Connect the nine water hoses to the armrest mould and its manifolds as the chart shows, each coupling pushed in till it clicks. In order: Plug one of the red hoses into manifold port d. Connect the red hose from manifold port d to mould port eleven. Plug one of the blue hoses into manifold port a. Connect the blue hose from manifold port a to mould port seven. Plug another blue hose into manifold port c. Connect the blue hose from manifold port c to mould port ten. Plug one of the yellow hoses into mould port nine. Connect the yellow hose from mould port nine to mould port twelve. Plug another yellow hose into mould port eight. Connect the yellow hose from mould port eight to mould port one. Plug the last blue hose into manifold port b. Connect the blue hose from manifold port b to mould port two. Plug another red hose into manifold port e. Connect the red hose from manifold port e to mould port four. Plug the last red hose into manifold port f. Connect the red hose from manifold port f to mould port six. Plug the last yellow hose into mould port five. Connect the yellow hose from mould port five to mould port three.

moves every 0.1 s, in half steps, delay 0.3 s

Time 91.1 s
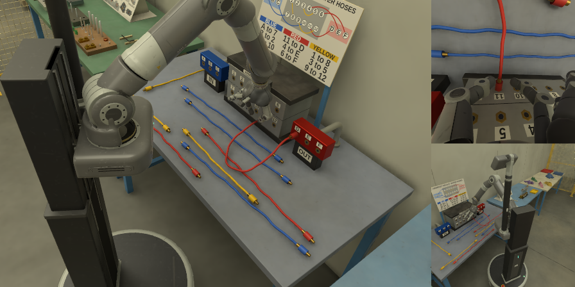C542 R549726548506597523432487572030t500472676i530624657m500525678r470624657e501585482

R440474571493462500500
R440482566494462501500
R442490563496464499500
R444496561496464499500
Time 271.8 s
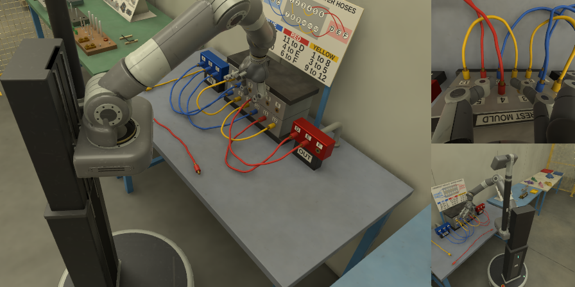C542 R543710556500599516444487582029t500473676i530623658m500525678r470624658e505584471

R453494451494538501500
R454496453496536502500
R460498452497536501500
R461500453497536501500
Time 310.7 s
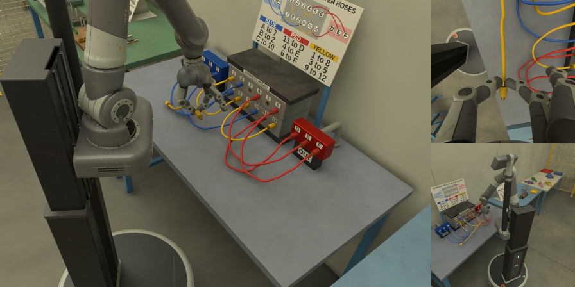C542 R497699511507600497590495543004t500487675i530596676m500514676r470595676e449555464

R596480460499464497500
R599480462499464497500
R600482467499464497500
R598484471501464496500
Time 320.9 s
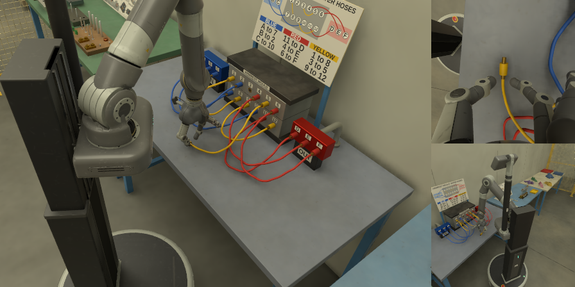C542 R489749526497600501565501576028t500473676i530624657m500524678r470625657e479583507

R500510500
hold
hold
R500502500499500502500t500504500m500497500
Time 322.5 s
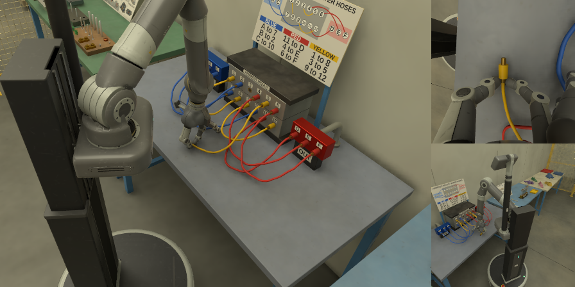C542 R489753527493600496564508576008t500484676i530624657m500515677r470625657e481588510

Rt500527486i500493506m500463478r500493506
Ri500492506r500492506
Ri500492506r500492506
Ri500492506r500492506
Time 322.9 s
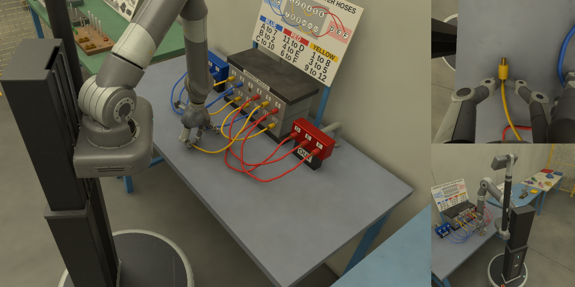C542 R489753527492600496564508576004t500485675i530620661m500512676r470619661e481588511

Ri500492505r500492505
Ri500492505r500492505
Ri500492505r500492505
Ri500492505r500492505
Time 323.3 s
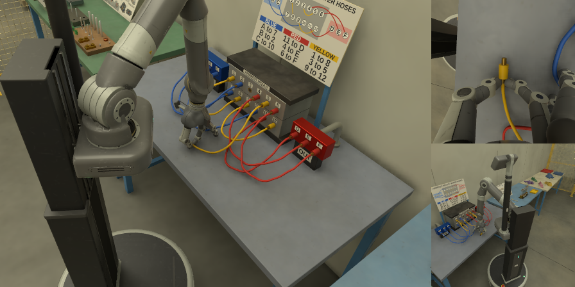C542 R489753527492600496564508576004t500486675i530612667m500513676r470610668e481588511

Ri500492505r500492505
Ri500492505r500493504
R498496496500500500500i500492504r500494503
R494478494506500494500
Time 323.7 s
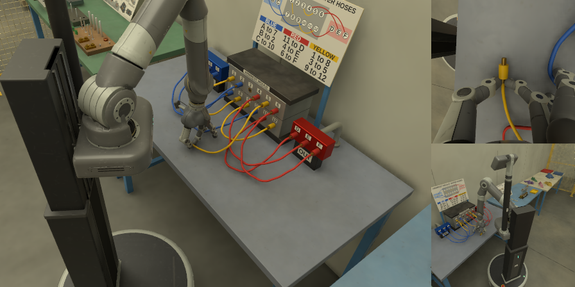C542 R489753527493600496564508576004t500486675i530605671m500512676r470606671e481588511

R497454498510502492500i500495502r500496502
R506430506508510498500i500495502r500496502
R517422511505520503500e466444449
R528432519505528503500e471458460
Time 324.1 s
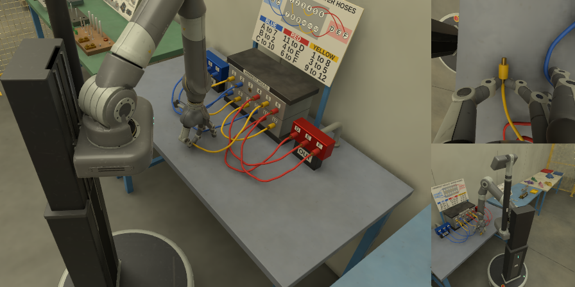C542 R489748527497600501565502576004t500486675i530598675m500512676r470600674e478583507

R530446524505534503500r500498501e485472469
R532458524505536503500
R534462522505538503500
R532464524508538503500
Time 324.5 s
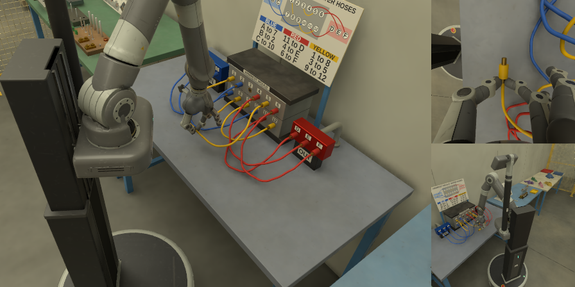C542 R494733531496600506579500561004t500486675i530595676m500512676r470597676e472573497

R532466524509536501500
R532468521507536500500
R531468522507536500500
R531468522508536498500
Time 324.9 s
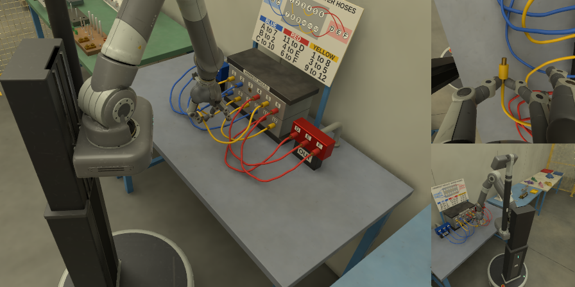C542 R501725536497599512593499536004t500486675i530595676m500512676r470596676e471570493

R532470521509536497500
R531472522509534497500
R529476521509534497500
R526478522509536497500
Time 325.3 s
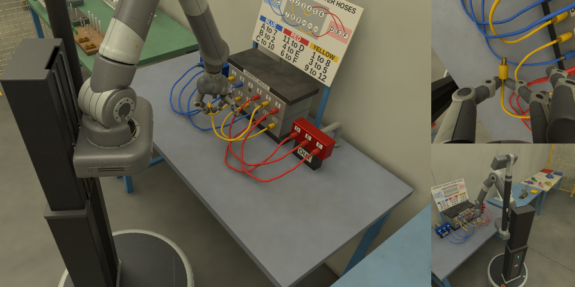C542 R508718541502598519600496509004t500486675i530595676m500512676r470596676e467567491

R522482521510536495500
R517488521509536494500
R511494519507536493500
R507496522507536493500
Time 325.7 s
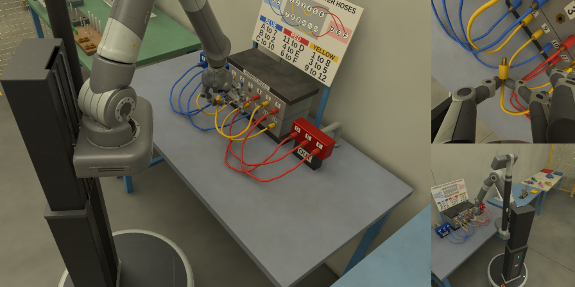C542 R514713546510596524598494481004t500486675i530595676m500512676r470596676e464566491

R503500521507536493500
R504502519505536492500
R504502519504536491500
R506502520504536491500
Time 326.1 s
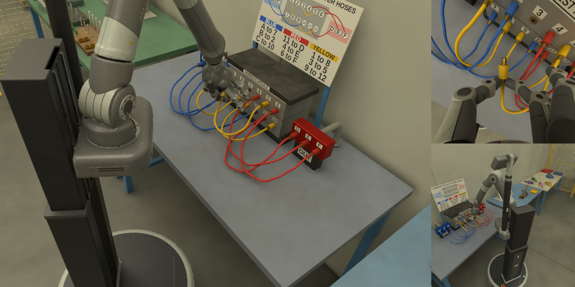C542 R516712550522594525589492454004t500486675i530595676m500512676r470596676e457567496

R507502522505536489500
R515504521503534488500
R523508527502530489500
R536520533502520494500
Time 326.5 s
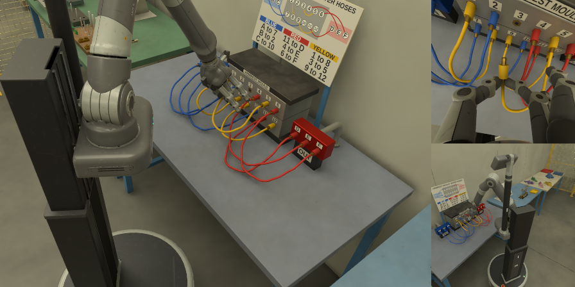C542 R518713555534592520572489431004t500486675i530595676m500512676r470596676e444571507

R541526532501510496500
R532522521499504497500
R514512512
R504504505
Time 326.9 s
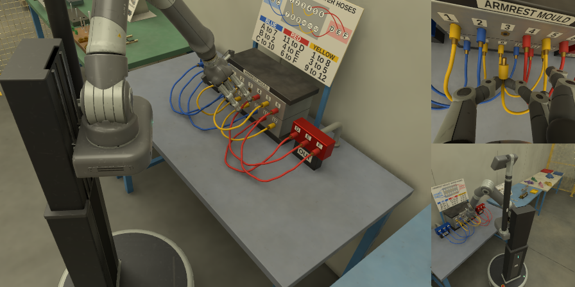C542 R525717561541590515559486420004t500486675i530595676m500512676r470596676e437581520

hold
hold
hold
R505498503497502505500
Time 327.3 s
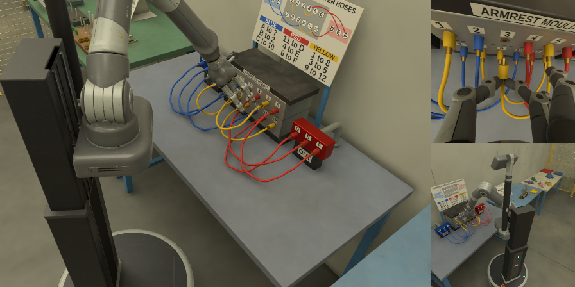C542 R527718563542590515558486420004t500486675i530595676m500512676r470596676e439584522

R510498507493502510500
R516500513489502517500
R517498514486504522500
R520498513483504522500
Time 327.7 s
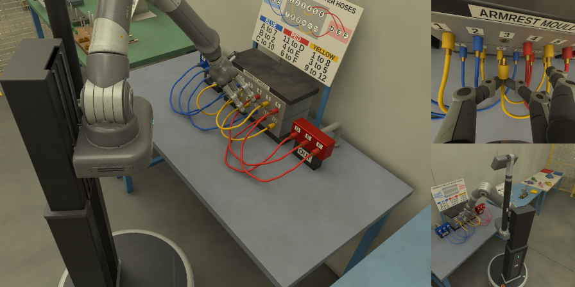C542 R528718564539591512558486420004t500486675i530595676m500512676r470596676e439585523

R518498512483504522500
R518498512486504522500
R517498511487504520500
R512500508491502513500
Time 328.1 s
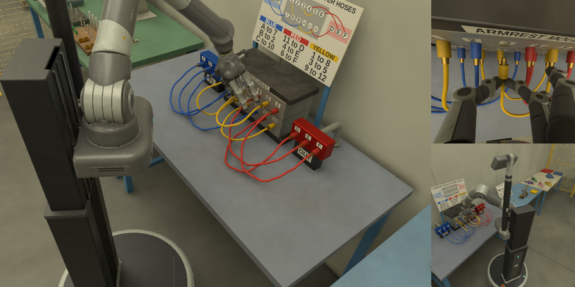C542 R532718566523597500558486420004t500486675i530595676m500512676r470596676e445593529

R508500505495500508500
hold
hold
hold
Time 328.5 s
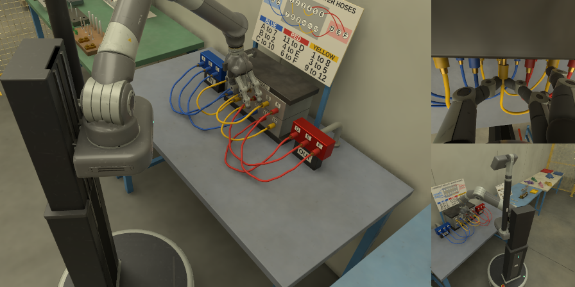C542 R534718568513599492558486420004t500486675i530595676m500512676r470596676e452598532

hold
R502500501
R505500503499500502500
R507500504498500503500
R507500507
